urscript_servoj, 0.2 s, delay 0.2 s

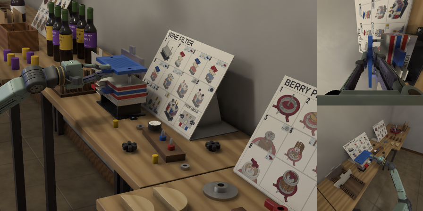R joints 100 40 -67 117 -83 47 51, 739 -201 169, 89 45 1, 1 1 -100, 12. Torso joints 590. Base. Camera 876 -1866 655, 3 94 -34, 100 -2 3
servoj([1.7403, 0.6931, -1.1689, 2.0425, -1.4458, 0.8259, 0.8835])
rq_move(231)
set_torso([0.590])
set_base([0.000, 0.000, 0.0000])

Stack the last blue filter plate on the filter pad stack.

servoj([1.7498, 0.6682, -1.1808, 2.0353, -1.4416, 0.8297, 0.8539])
rq_move(255)
set_base([0.000, 0.000, -0.0001])
